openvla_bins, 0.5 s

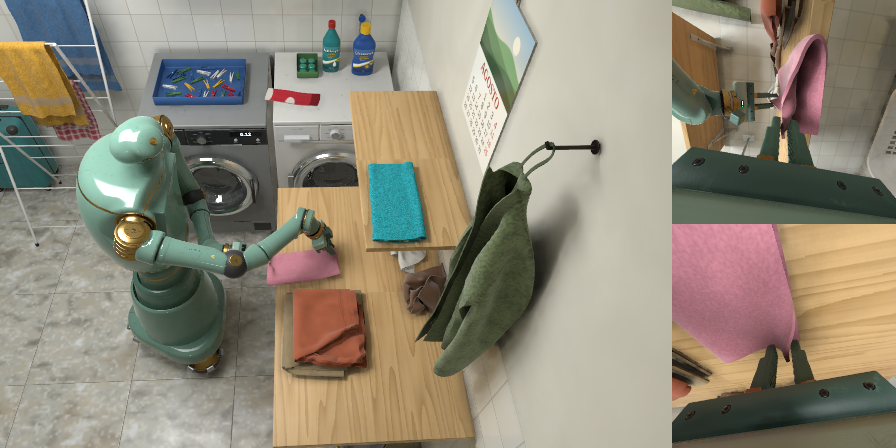R -17 94 1893, 44 52 73, -12 -77 62, 20. L -261 120 1876, 99 9 8, -12 48 87, 12. Base. Camera 2450, 3 -60 -80

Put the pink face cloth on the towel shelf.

128 128 128 128 128 128 92 127 128 128 128 128 128 55 128 128 128
